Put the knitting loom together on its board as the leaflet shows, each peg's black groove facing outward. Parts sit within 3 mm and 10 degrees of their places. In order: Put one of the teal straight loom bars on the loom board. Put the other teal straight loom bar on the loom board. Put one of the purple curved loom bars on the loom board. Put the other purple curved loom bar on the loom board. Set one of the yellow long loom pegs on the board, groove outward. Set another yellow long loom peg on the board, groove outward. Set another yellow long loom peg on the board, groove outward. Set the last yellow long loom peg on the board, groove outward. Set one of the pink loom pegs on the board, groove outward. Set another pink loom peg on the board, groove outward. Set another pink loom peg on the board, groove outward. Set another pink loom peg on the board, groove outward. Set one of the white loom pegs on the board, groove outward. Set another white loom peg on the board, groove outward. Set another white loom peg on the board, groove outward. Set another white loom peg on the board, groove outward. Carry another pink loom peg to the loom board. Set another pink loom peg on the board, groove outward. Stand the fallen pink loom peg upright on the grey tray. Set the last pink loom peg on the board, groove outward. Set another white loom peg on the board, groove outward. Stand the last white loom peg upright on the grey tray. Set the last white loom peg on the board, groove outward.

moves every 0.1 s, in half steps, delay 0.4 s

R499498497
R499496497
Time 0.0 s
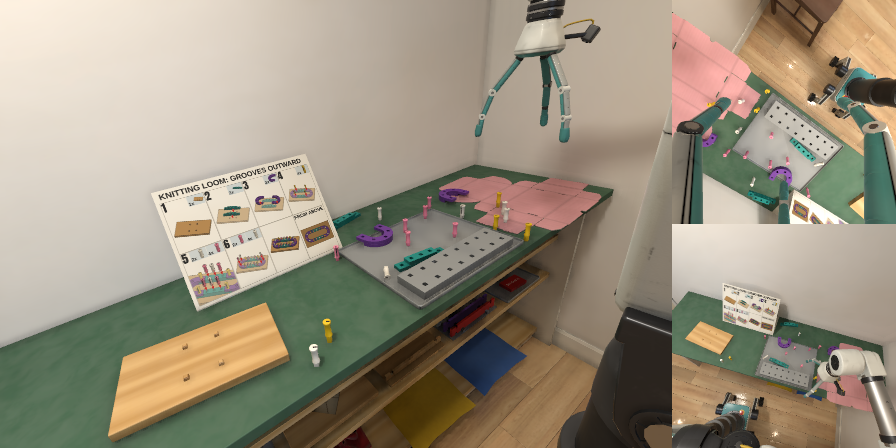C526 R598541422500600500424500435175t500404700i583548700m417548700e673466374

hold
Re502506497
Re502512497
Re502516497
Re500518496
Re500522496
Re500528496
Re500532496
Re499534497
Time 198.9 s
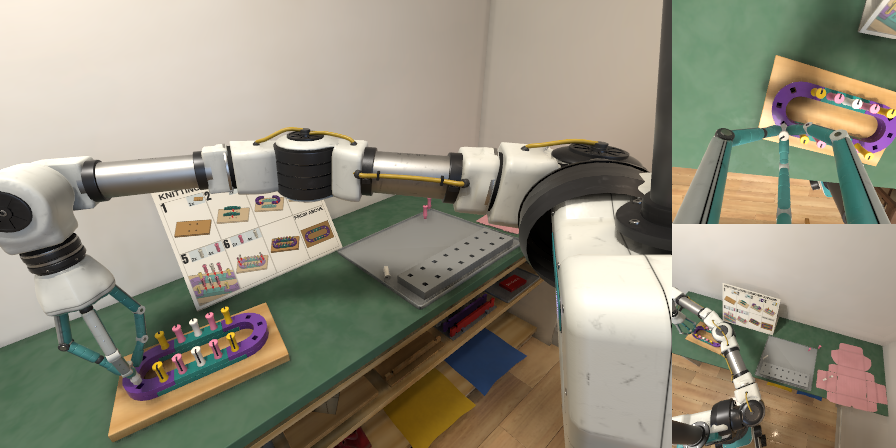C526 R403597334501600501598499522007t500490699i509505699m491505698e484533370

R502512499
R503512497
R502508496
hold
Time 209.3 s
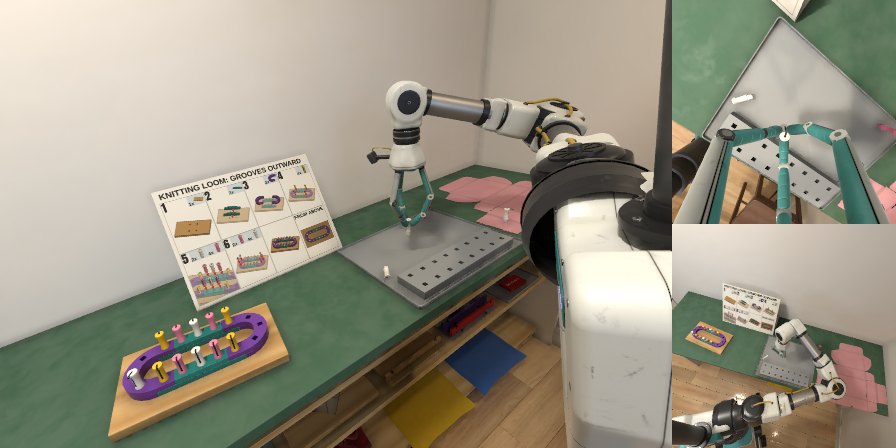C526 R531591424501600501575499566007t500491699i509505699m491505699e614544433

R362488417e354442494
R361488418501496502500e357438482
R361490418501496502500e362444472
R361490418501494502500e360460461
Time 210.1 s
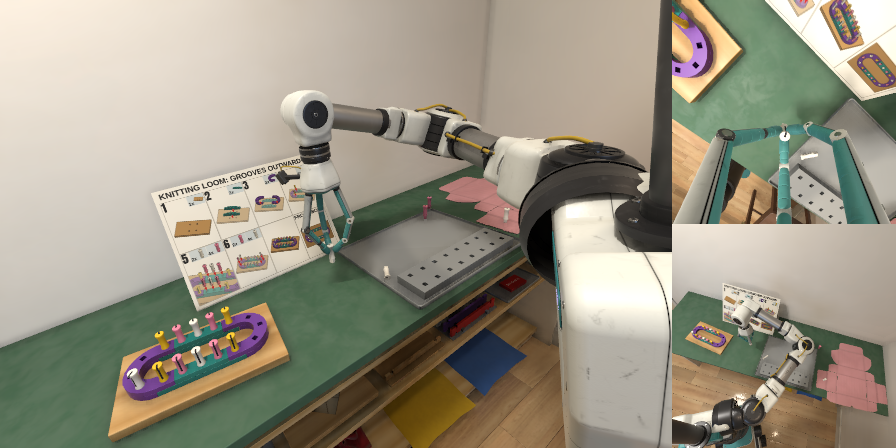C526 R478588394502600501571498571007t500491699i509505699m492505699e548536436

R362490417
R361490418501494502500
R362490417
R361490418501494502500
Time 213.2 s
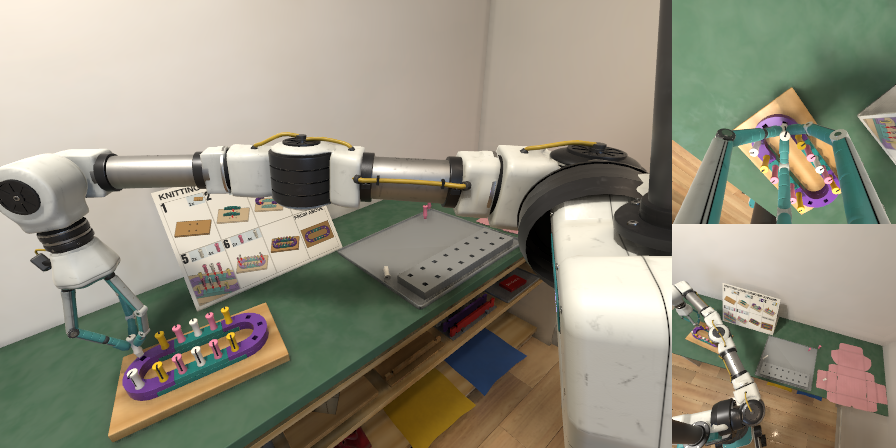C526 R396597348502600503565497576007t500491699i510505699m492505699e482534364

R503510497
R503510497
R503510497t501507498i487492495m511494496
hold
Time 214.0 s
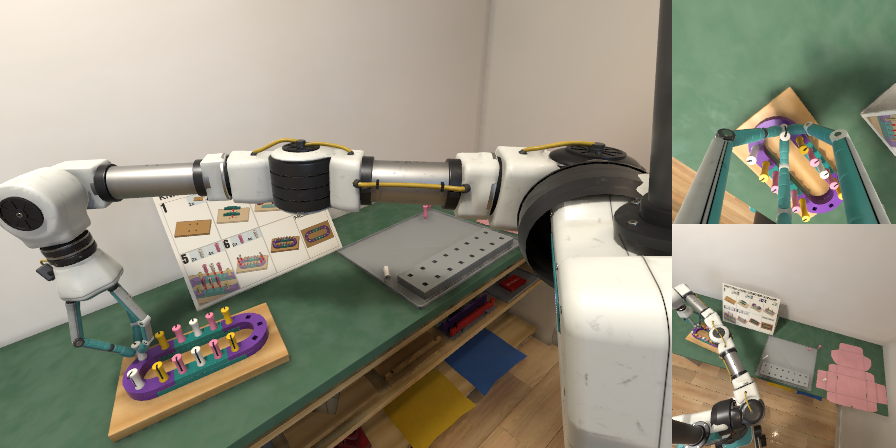C526 R396602348502600505567495574007t500491699i510505699m492505699e482536364

Rt500499500i501500500m499500500
Rt500498500i501501500m499501500
R503500497t500498500i501501500m498501500
Rt500498500i502501500m498501500
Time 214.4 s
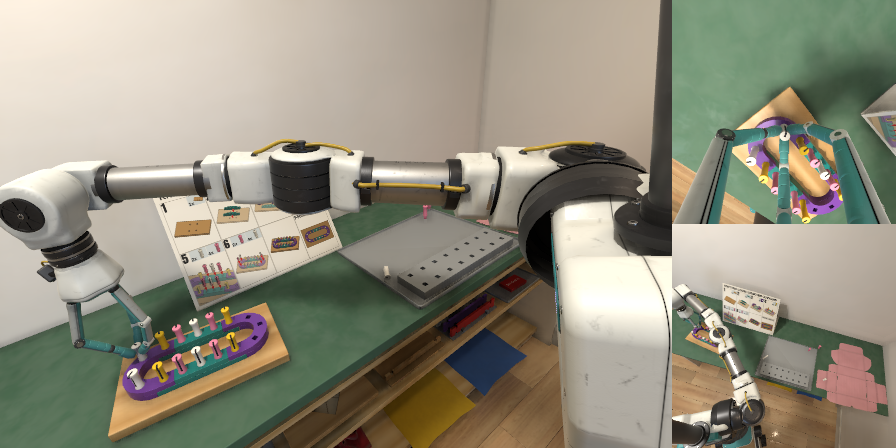C526 R396602348502600505567495574008t500490699i510505699m491505699e482536364

Rt500496500i503502500m496502500
Rt500496500i503502500
Rt500497500m497502500
Rt500498501
R504492499
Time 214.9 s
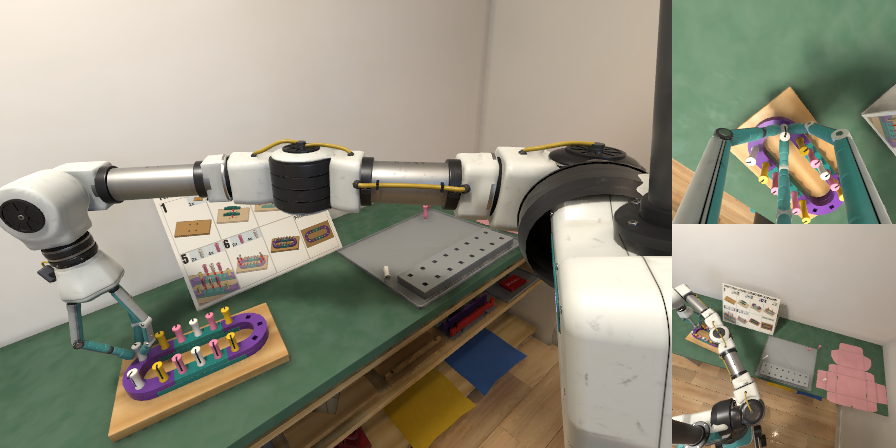C526 R396602348502600505567495574014t500487699i512507699m489507699e482536364

R504472499
R512450505t500497500i502502500m497501501
R537440526501504502500
R568446550501508502500i502501500
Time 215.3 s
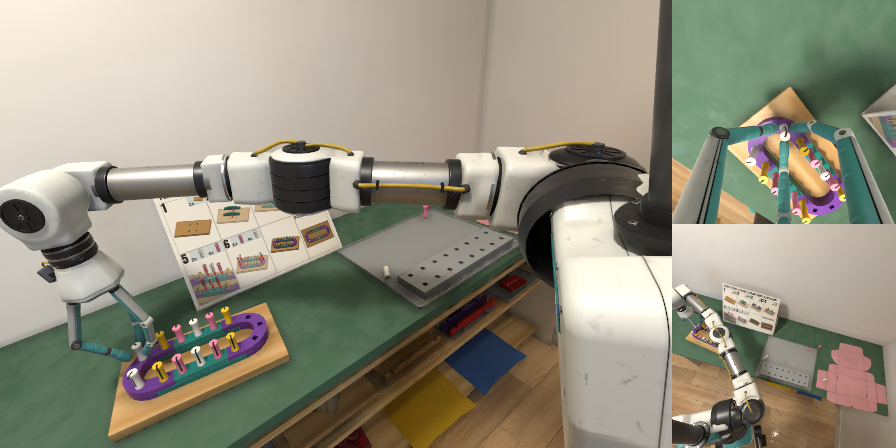C526 R396602348502600505567495574021t500483700i515508699m485509699e482536364

R597466578498512501500
R613482591497512500500
R622494596497514500500
R625498596497514500500
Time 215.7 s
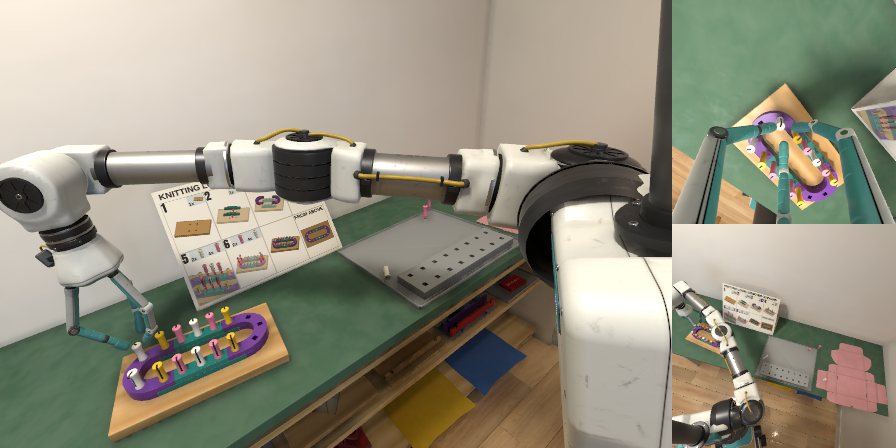C526 R401593352501600506568495573027t500480700i517510699m483510700e485532374

R625498596499514498500
R622498596499514498500
R621498594499514498500
R621498594499514498500
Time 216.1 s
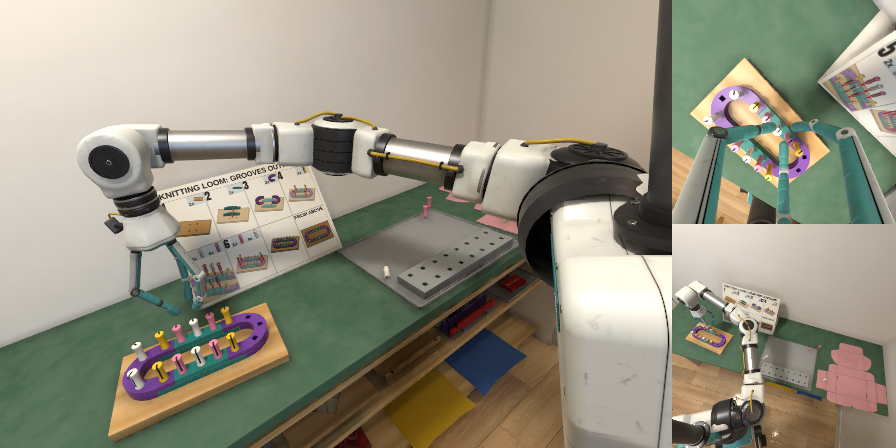C526 R418592366500600505573496568027t500480700i517510699m483510700e496532396

R622498596499514498500
R622498596499514498500
R622498596499514498500e632510567
R621498594499514498500e633508556
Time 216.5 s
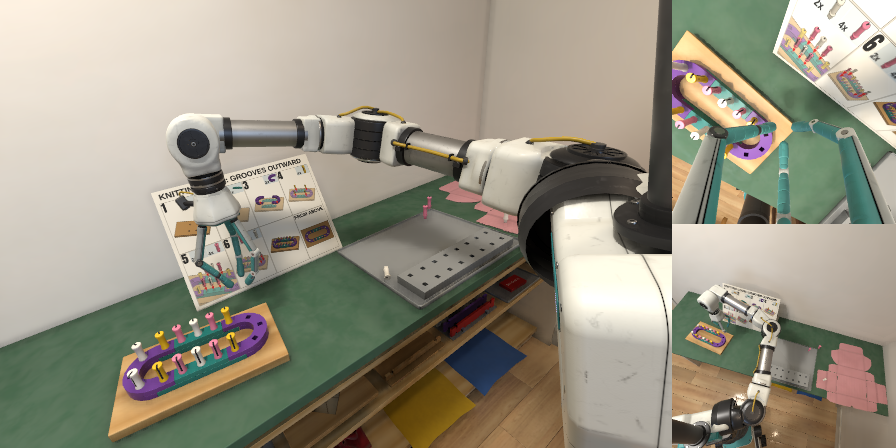C526 R442591385500600504579498561027t500480700i517510699m483510700e520534422

R619498596499514498500e635506546
R621498594499514498500
R619498596499514498500
R621498594499514498500
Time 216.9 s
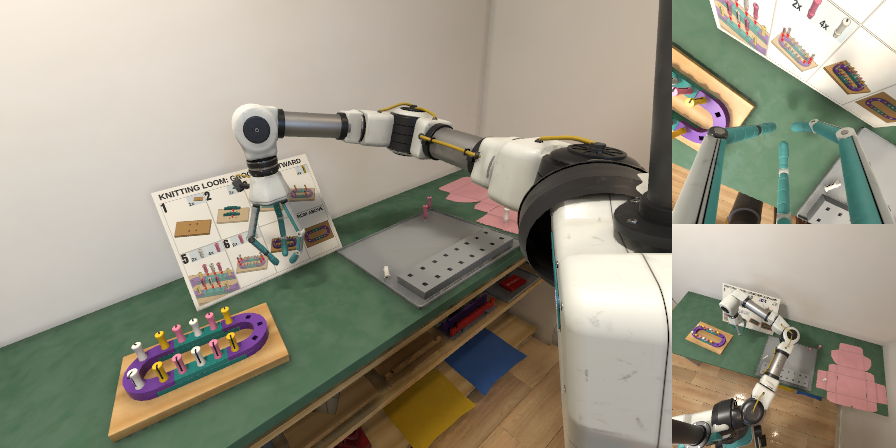C526 R463591402500600503584498554027t500480700i517510699m483510700e543536435

R621498594499514498500
R621498594499514498500
R619496596500514500500
R619496596500514500500
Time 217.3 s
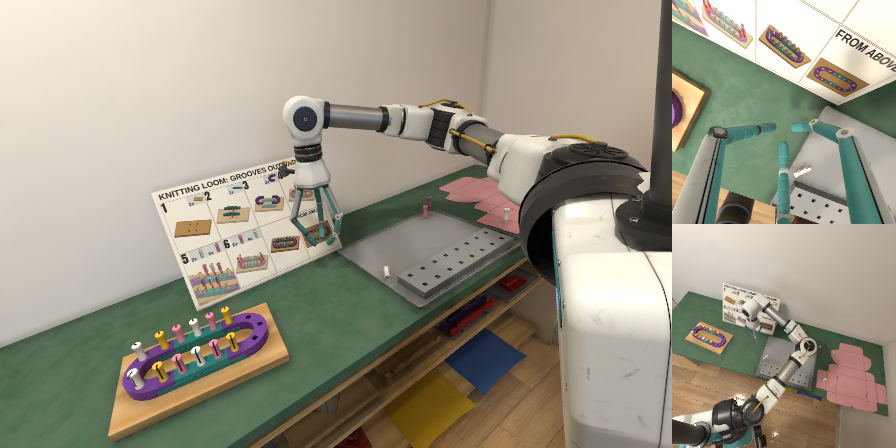C526 R484592419500600502588499547027t500480700i517510699m483510700e568538440

R621496594502514499500
R621496594500514497500
R621496594500514500500
R619498596500514500500
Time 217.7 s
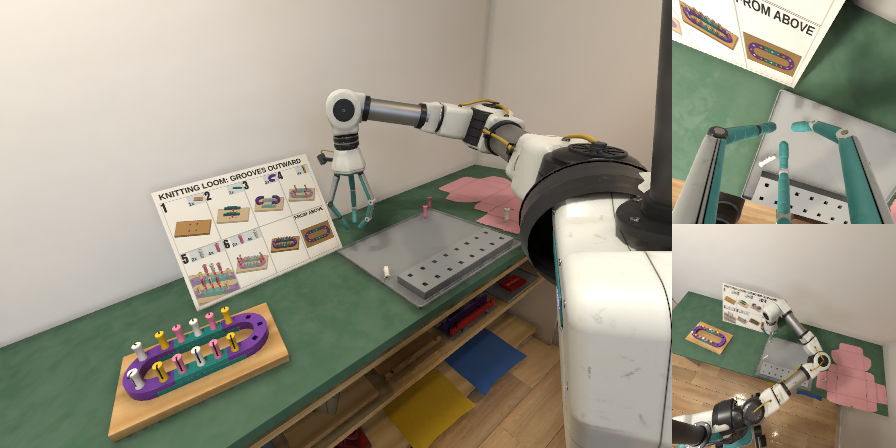C526 R505592436500600501592500539027t500480700i517510699m483510700e591541439

R622498596500514500500
R619496596499514498500
R619496596499514498500
R618500594500512500500e555508475
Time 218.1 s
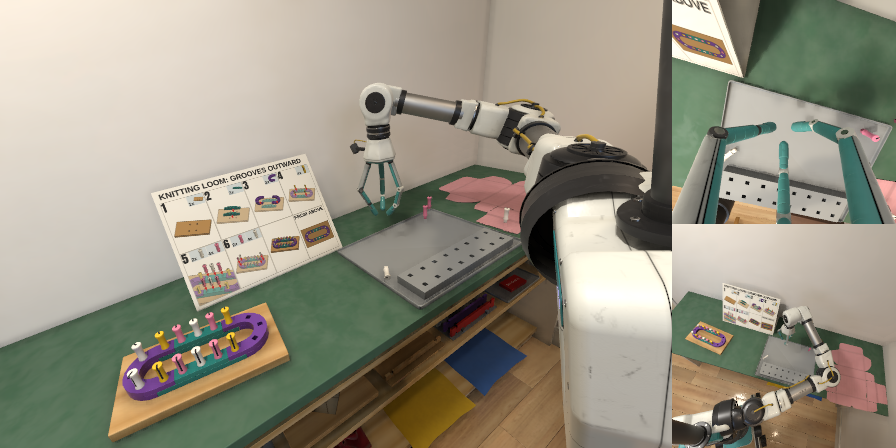C526 R526592453500600501595500531027t500480700i517510700m483510700e610543434

R608512585502512499500e546510477
R592526569502510499500e536512480
R559540545
R530546520
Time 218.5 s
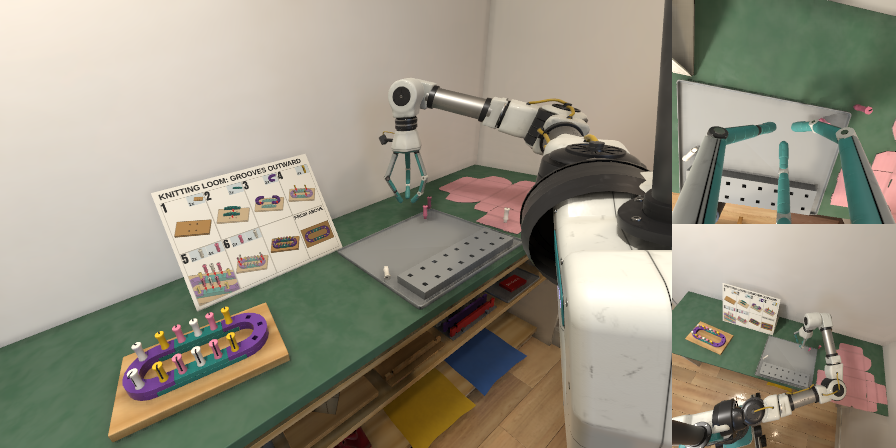C526 R547592470500600499597500523027t500480700i517510700m483510700e622544429

R508534504
hold
hold
hold
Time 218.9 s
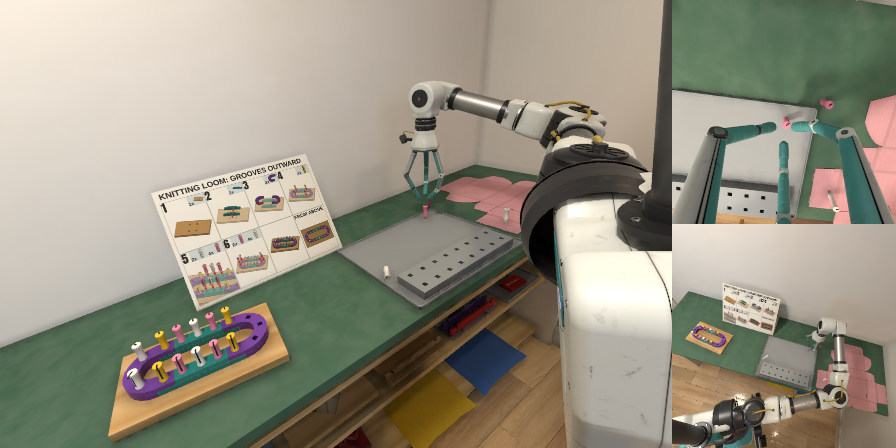C526 R559598480500600499598500519027t500480700i517510700m483510700e627545426

hold
hold
hold
R497496497
hold
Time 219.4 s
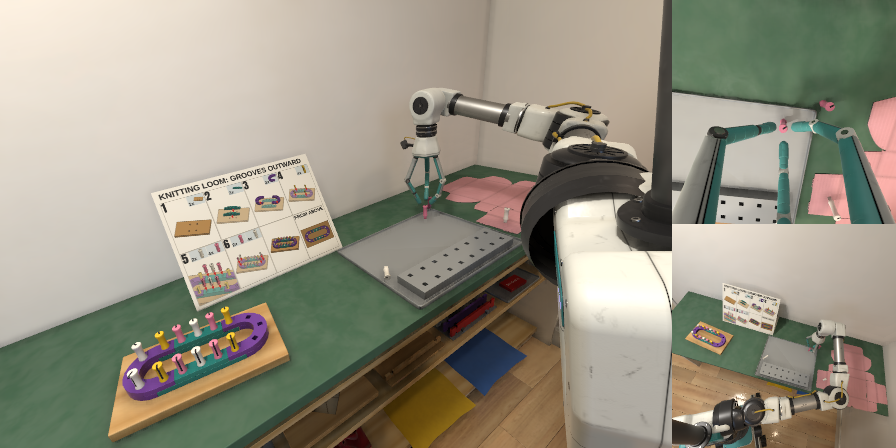C526 R559600480500600500598500519027t500480700i517510700m483510700e628546425

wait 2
R500496497500504500500
R500498497500518500500
R500500497501536502500
R502502496501560502500
R503504497500574500500
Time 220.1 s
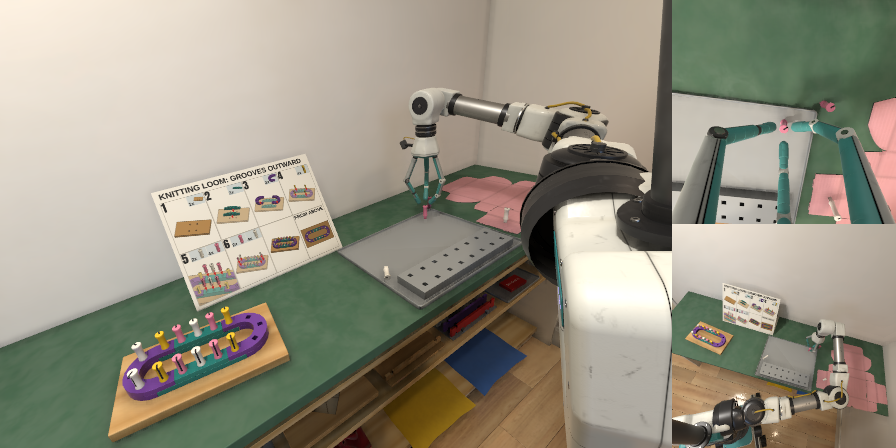C526 R559600480500600500598500519027t500480700i517510700m483510700e628545426

R502508496500566500500
R500514497500548500500
R502524496500526500500
R502530496t500503500i498499500m503499500
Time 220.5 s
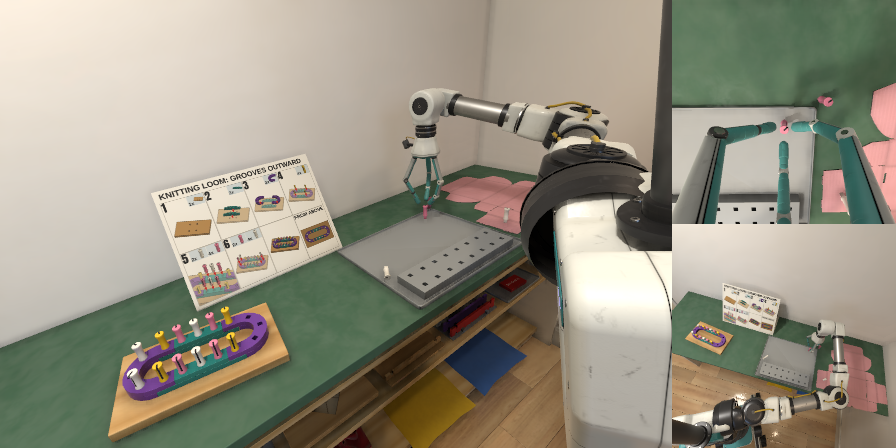C526 R559601480500600500600500495027t500480700i517510700m483510700e628545425

R500524497t500509500i493496500m505497500
R500514497t500506500i491495500m505497500
R500504497t500506500i496498500m505497500
Rt500502499m502499499
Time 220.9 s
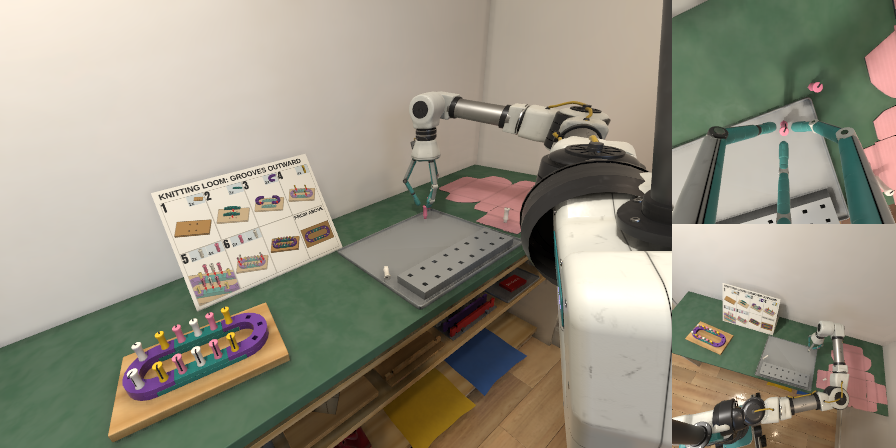C526 R559604480500600500595500468027t500480700i517510700m483510700e629545425

R500500497t500506498i495497498m507496497
Rt500509497i489494496m511494496
Rt500506499i493496498m507496498
Ri493496498m507496498
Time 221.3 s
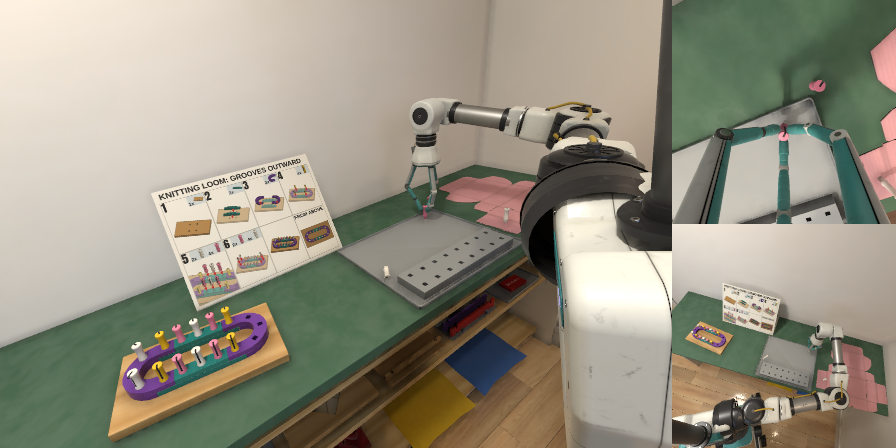C526 R559607480500600500594500467011t500488700i510506700m489506700e629545425

Rt500506498i493496497m508495497
hold
hold
R499472496
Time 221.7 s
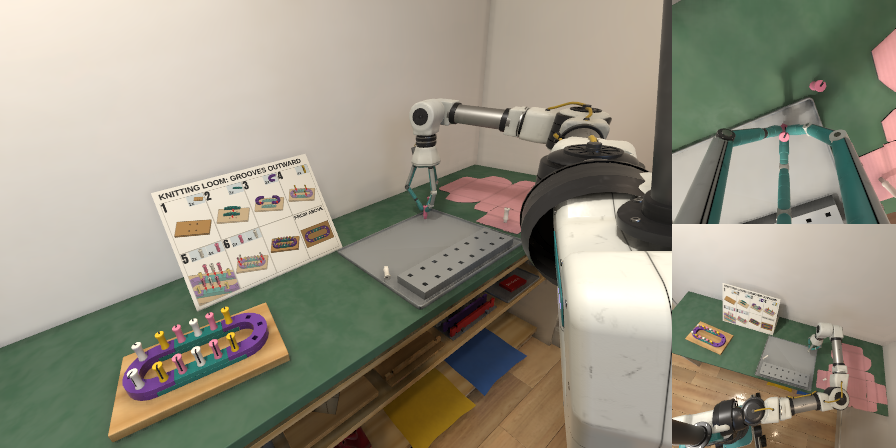C526 R559607480500600500595500467008t500490699i509505699m490506699e629545425

R492444491501498502500
R467414470501488502500
R441406445500476500500
R412420420500466500500
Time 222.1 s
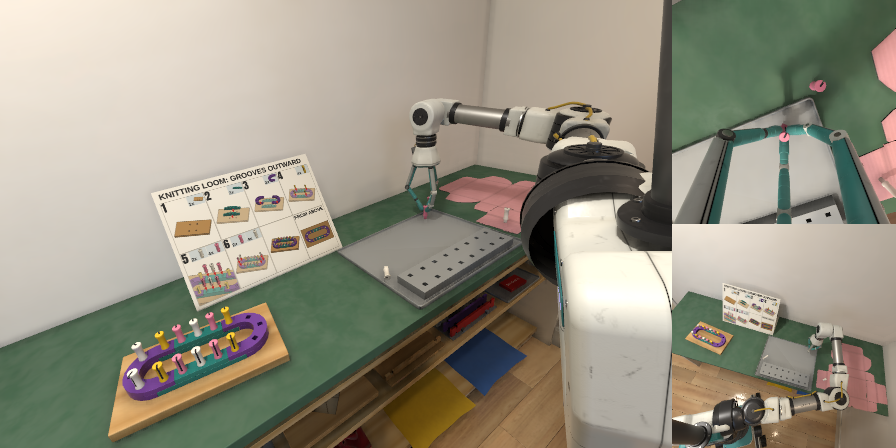C526 R559607480500600500595500467008t500491699i508505699m490506699e629545425

R395444406500458500500
R387468396500454500500
R383482392500452500500
R380488392500452500500e425492535
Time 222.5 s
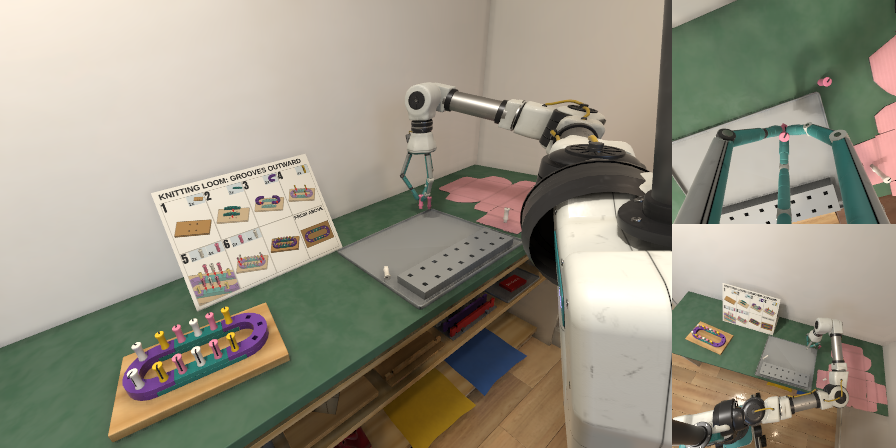C526 R553594475500600500597501476008t500491699i508505699m490506699e626545426

R380492392500452500500e415486535
R380492392500454500500e408482530
R383494392500454500500
R382494393500452500500
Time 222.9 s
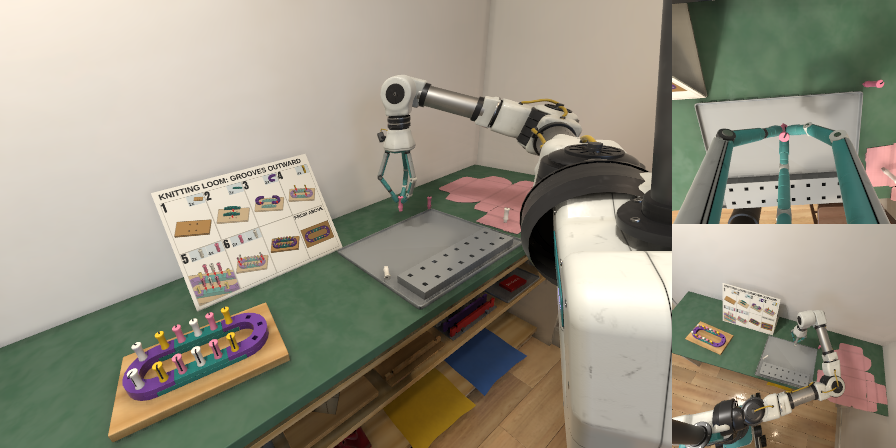C526 R530589455500600501600500506008t500491699i508505699m490506699e613543433

R383494392498452501500
R380494392498452501500
R380492392500454503500e373484505
R380492392501452502500e370482497
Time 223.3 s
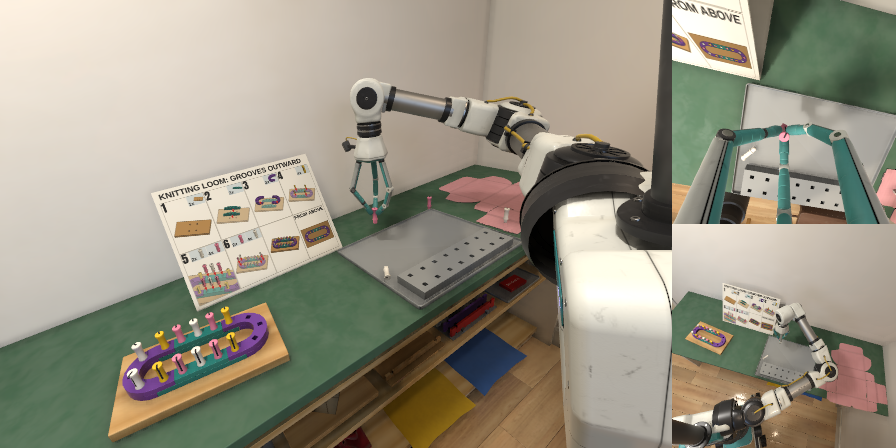C526 R509588437500600501594500534008t500491699i508505699m490506699e594540439

R383492392501452502500e368484489
R383494392500452500500e361484478
R382494393500454500500
R382494393501452502500
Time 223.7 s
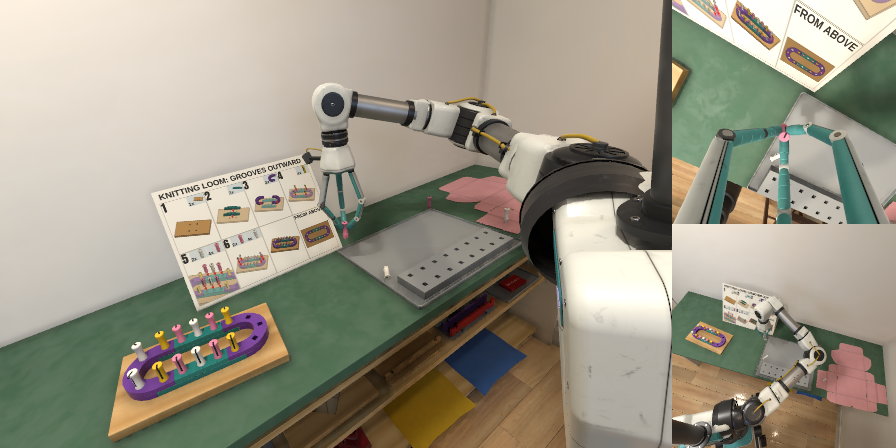C526 R488587419499600501580500560008t500491699i508505699m490506699e571537440

R382494390501452502500
R382494390501452502500
R382492390501454502500
R382492393500454503500
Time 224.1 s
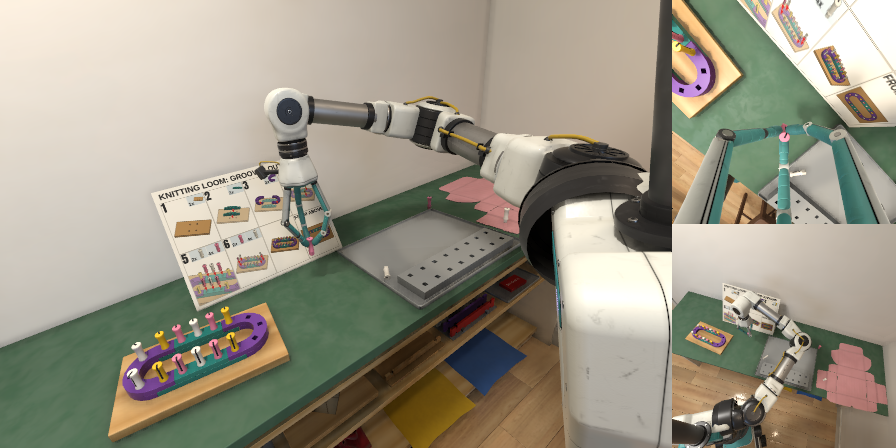C526 R467586401500600501560499580008t500491699i509505699m490506699e546534435

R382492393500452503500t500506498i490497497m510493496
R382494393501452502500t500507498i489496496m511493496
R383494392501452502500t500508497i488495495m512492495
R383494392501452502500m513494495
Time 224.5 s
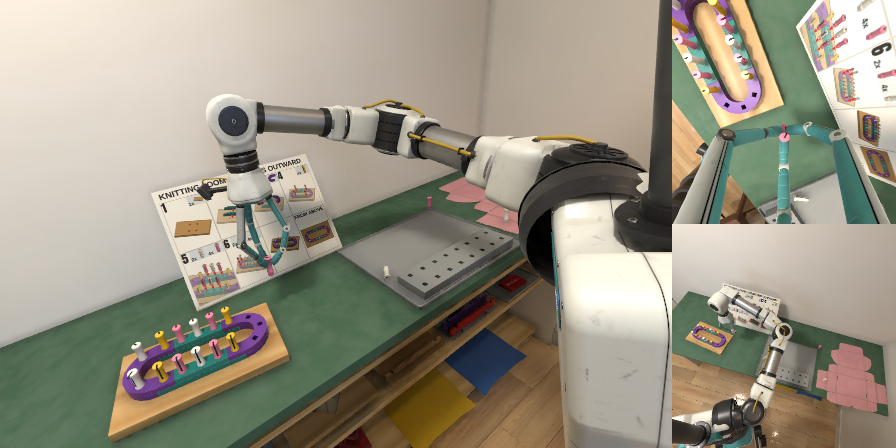C526 R446586382500600502535499594008t500491699i509505699m490506699e522532423

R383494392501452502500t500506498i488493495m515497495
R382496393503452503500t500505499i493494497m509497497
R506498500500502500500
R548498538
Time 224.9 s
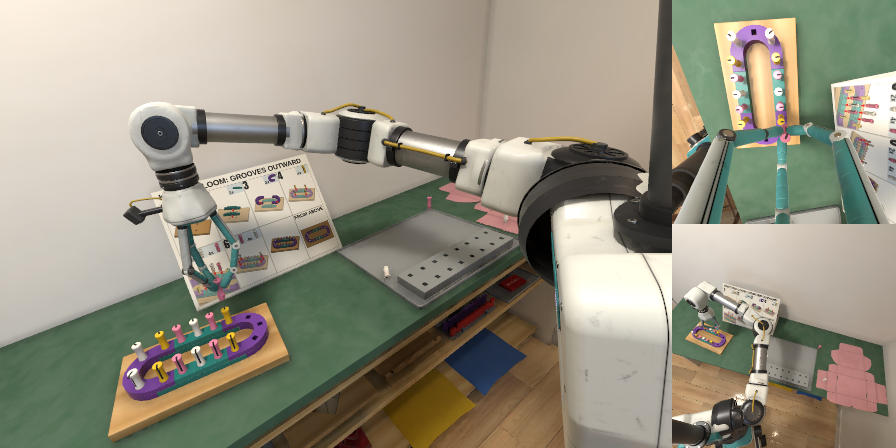C526 R425585364500600501506499600000t500495697i504504697m493501698e502530404

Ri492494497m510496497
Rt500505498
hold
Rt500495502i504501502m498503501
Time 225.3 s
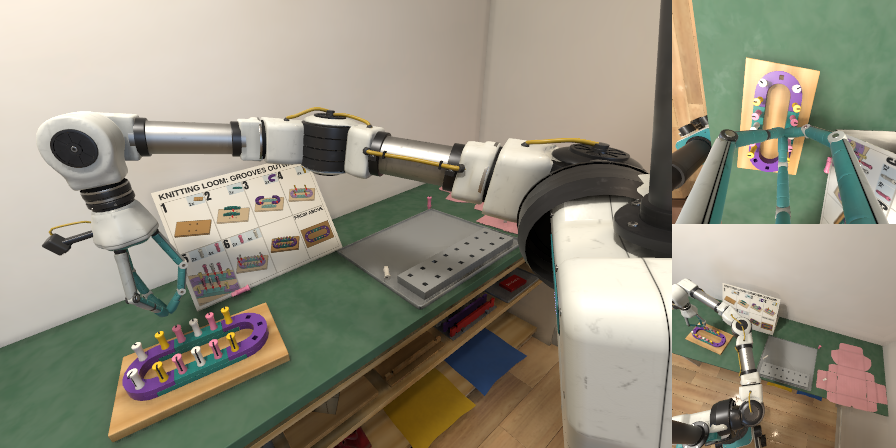C526 R418585358500600502497498600000t500496698i504504697m493502698e497530397

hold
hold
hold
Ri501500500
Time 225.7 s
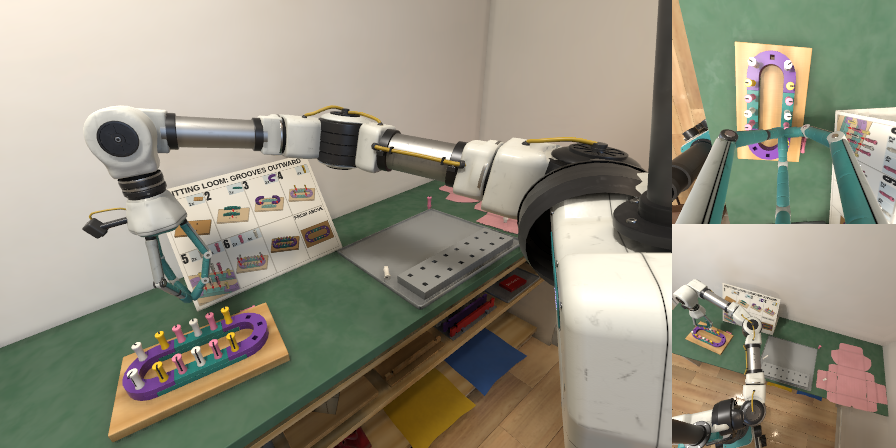C526 R420585360500600501500499600000t500495698i504504698m493502699e498530399

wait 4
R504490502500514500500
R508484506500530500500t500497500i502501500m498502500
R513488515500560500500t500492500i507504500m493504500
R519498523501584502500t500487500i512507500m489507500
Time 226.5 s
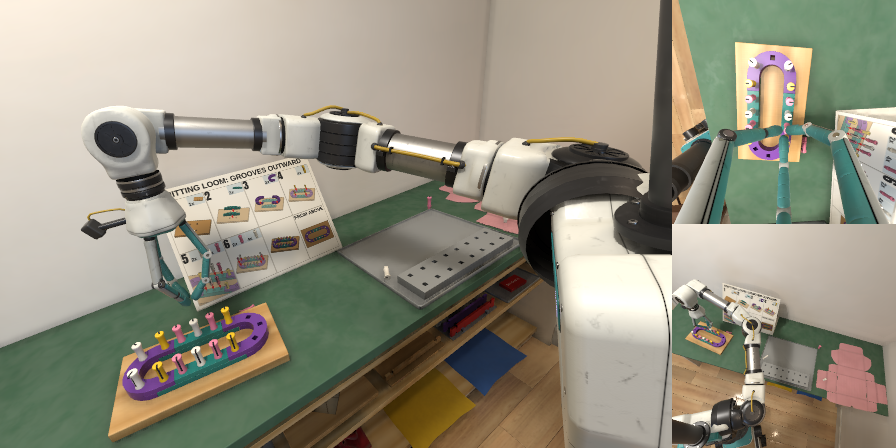C526 R420585360500600501500499600006t500491700i508505700m492504699e498530399

R522506529500604503500t500484500i515508500m486508500
R524510532500612503500t500483500i515509500m485509500
R524512532498614501500t500484500i515508500m485509500
R524512529500616500500i510506500m490506500
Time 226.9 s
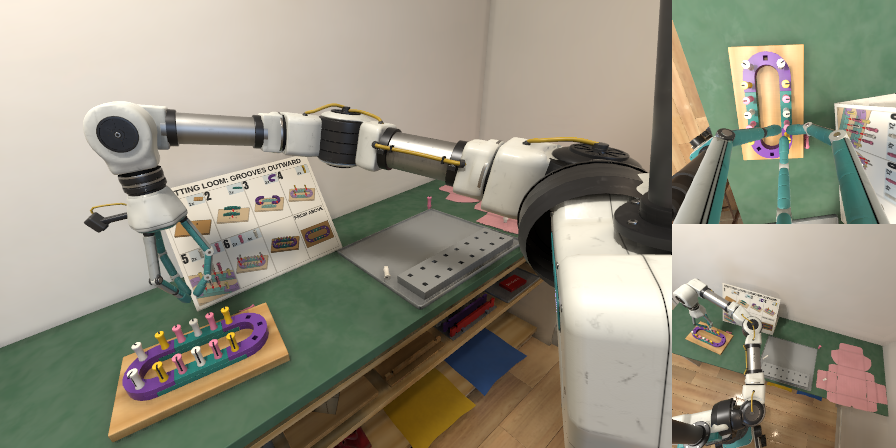C526 R422583362500600501522499598016t500485700i512507700m488507699e500529401

R523512530500616500500
R523510530500616500500
R524510532498616501500
R524512532498616501500
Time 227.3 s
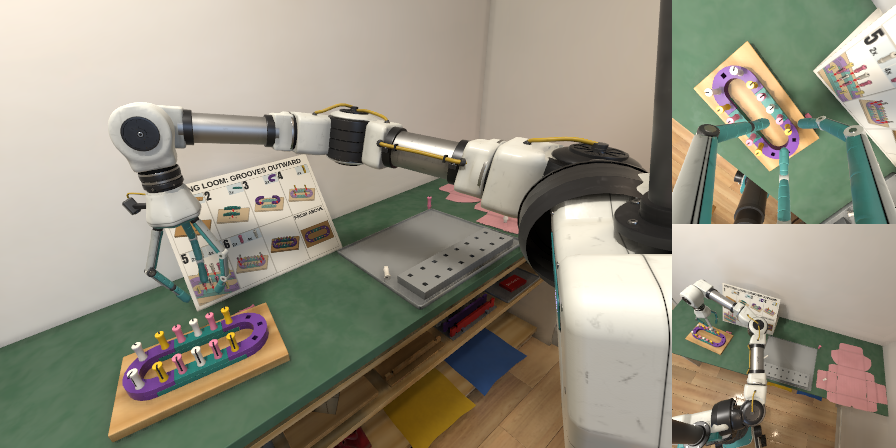C526 R425585368499600501578500563059t500463700i531518700m469518699e504531407

R524512532500616500500
R523512530500616500500
R524510529500616500500
R526510531500616500500
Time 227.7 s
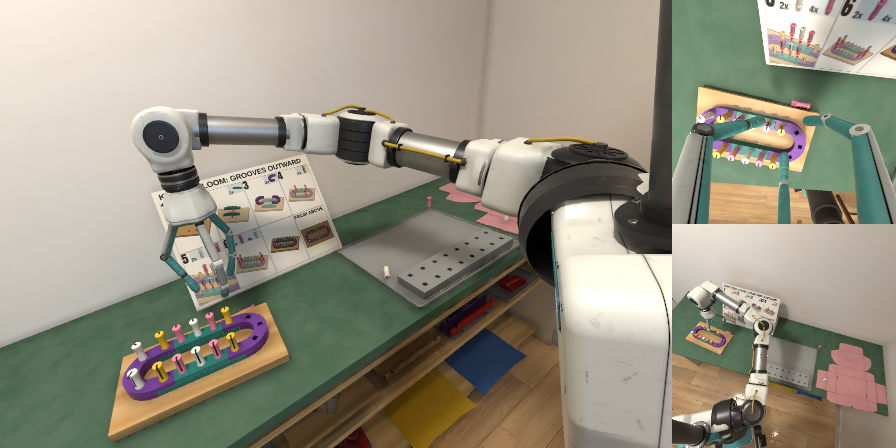C526 R429588374500600501600500498065t500461700i534520700m466520699e509532413

R524512532500616500500
R523518530500614500500e528506524
R522534529500608500500
R521548525500596500500
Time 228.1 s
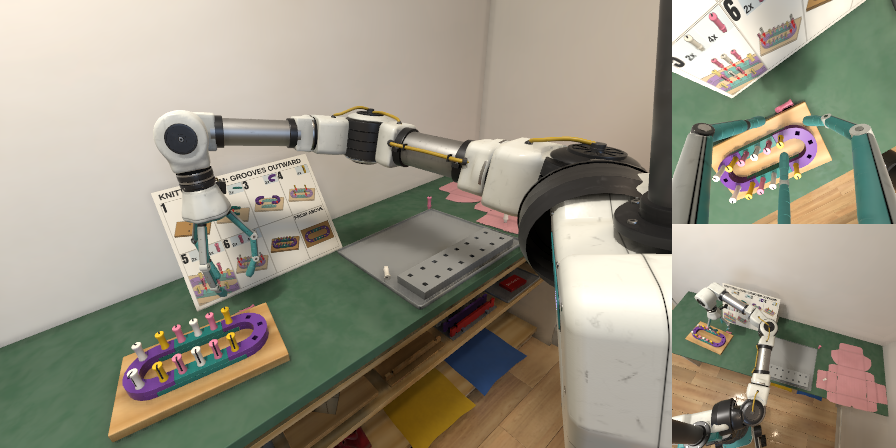C526 R433590379500600501575501434065t500461700i534520700m466520699e514534417

R514562517500568500500
R508562509500538500500
R504544502500516500500
hold
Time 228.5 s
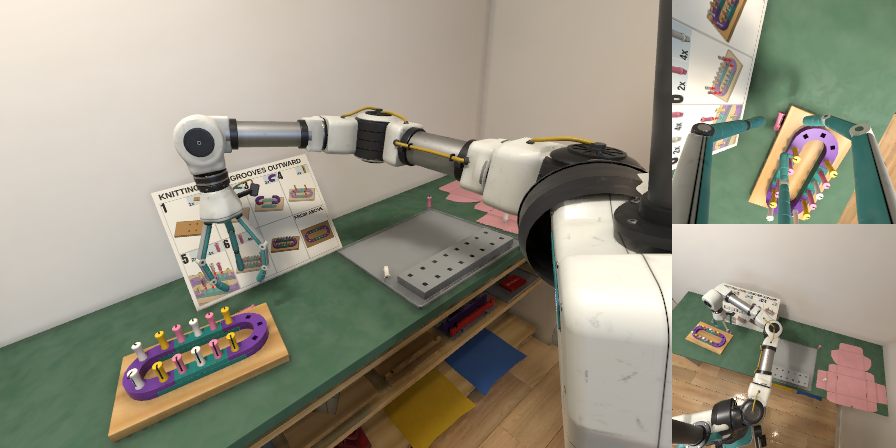C526 R437594385500600501518501402065t500461700i534520700m466520699e518535421

hold
hold
hold
R502502499
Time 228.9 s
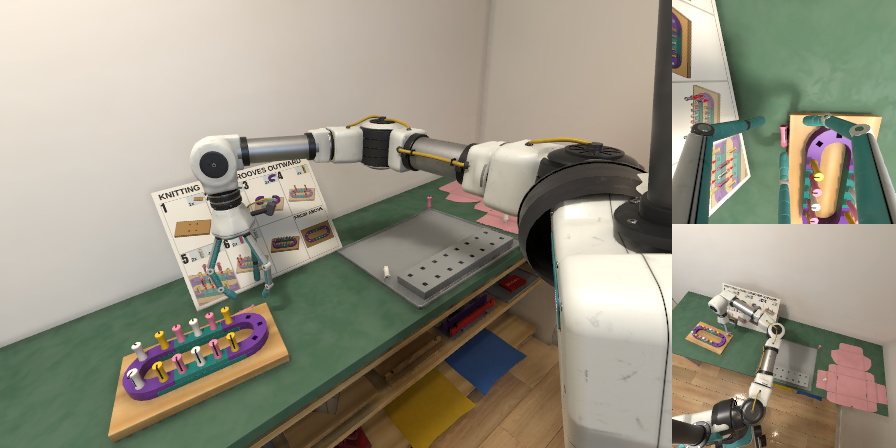C526 R439604387500600501495501400065t500461700i534520700m466520699e520539423

R506504500500498500500
R507508502
R510508502500498500500
R510508502500498500500
R510508502
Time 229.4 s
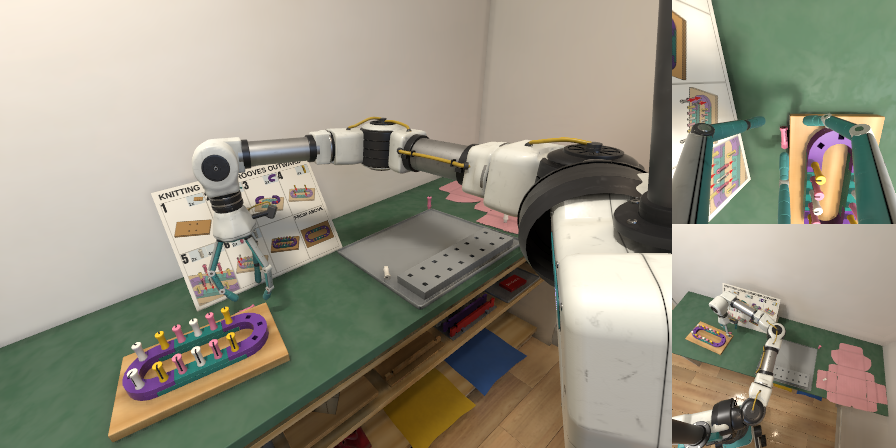C526 R439605387500600500494500400065t500461700i534520700m466520699e520540423

R508508504500498500500
R508510504500498500500
R507508502
R507510502500498500500
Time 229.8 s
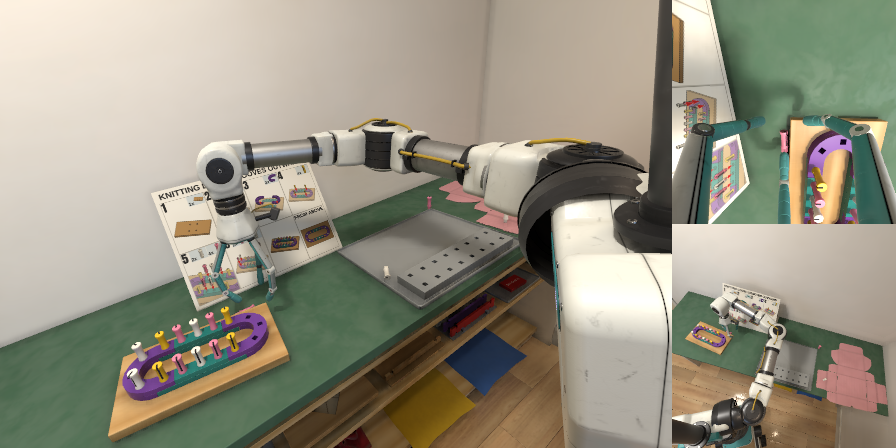C526 R440607388500600500495500400065t500461700i534520700m466520699e522541424

R506508500
R506510500500498500500
R506508500
R503508500
